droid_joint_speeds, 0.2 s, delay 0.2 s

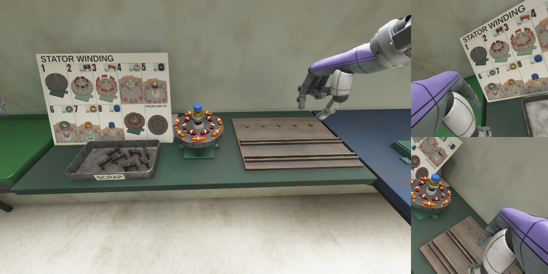R joints 153 73 -96 118 90 -72 30, 498 -254 202, 0 1 -100, 95 30 1, 20, tips 15 22 124, 15 72 126, 7 43 74, -10 40 66. L joints 152 83 -94 111 73 -88 50, 494 418 204, 0 0 -100, -91 -42 0, 21, tips 15 -22 124, 15 -71 125, 6 -43 74, -10 -40 66. Torso joints 306. Base. Head -3 41. Camera 202 -4 385, 75 -3 -66, -4 -100 0

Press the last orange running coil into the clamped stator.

[0.00, 0.01, 0.00, 0.00, 0.00, 0.00, 0.00, 0.78, 0.000, 0.000, 0.000, 0.000, 0.000, 0.000, 0.000, 0.000, 0.000, 0.000, 0.000, 0.000, 0.00, 0.00, 0.00, 0.01, 0.00, -0.01, 0.00, 0.79, 0.000, 0.000, 0.000, 0.000, 0.000, 0.000, 0.000, 0.000, 0.000, 0.000, 0.000, 0.000, 0.000, 0.000, 0.000, 0.00, 0.00, 0.00]
